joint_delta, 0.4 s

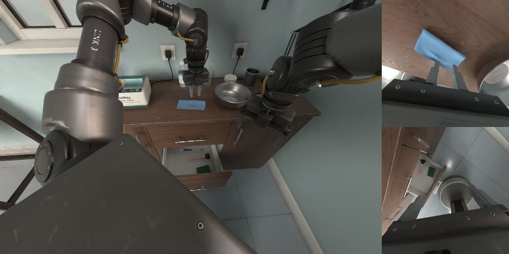R joints 138 -14 -129 96 -32 41 -154, 453 57 919, 0 0 -100, 0 -100 0, 110. L joints -48 142 36 99 -60 24 19, 542 393 881, 5 3 -100, 83 -56 2, 29. Torso joints 572. Camera 109 50 1265, 49 42 -76, 65 -76 0

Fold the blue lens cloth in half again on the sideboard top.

R501500500499500502500500 L496522475457520558278500 T499
